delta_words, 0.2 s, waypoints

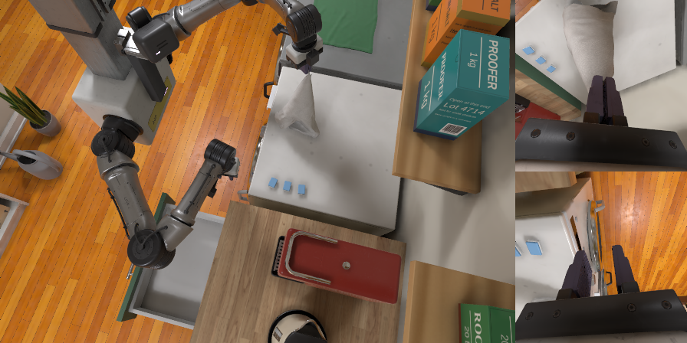R -111 1060 369, 1 100 0, -99 1 15, 30. L 143 839 640, 15 99 -2, 80 -11 58, 2. Base. Camera 2036, 0 94 33, 100 0 0

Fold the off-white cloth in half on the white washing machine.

R right 0 L left 1 up 28 away 7 tipaway 1 cw 12 tipright 6 close 2 B500500500
